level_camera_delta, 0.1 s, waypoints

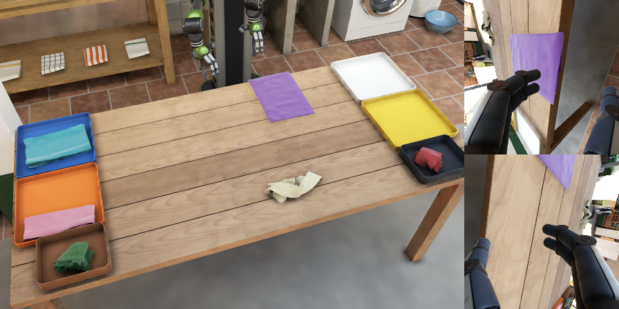R -95 1271 1672, 52 64 -56, 44 -76 -47, 78, tips 0 -85 139, 12 10 146, -12 10 146. L 129 1273 1858, 18 64 -75, -15 77 63, 90, tips 0 97 133, 12 -10 147, -12 -10 147. Base. Camera 1393, 0 74 67, 100 0 0

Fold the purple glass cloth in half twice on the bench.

R500500500501500501512t500488493i500500500m500500500 L500500500501500501499t500500500i500500500m500500500 B500500500
